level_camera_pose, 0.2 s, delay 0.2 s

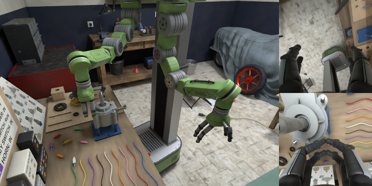R -240 480 603, 1 100 0, 31 0 -95, 0, tips 19 -6 145, 18 8 145, -18 7 145, -18 -5 145. L 340 575 536, 0 100 0, -100 0 -3, 126, tips 18 74 147, 18 -74 147, -18 -74 147, -18 74 147. Base. Camera 645, 0 52 85, 100 1 0
R440620401501600500531500405000t500500500i500500500m500500500r500500500 L585644384500600500400500497126t500500500i500500500m500500500r500500500 B500500500

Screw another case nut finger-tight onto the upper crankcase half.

R440621404500600500460500409000t500502499i500494498m500494498r500505498
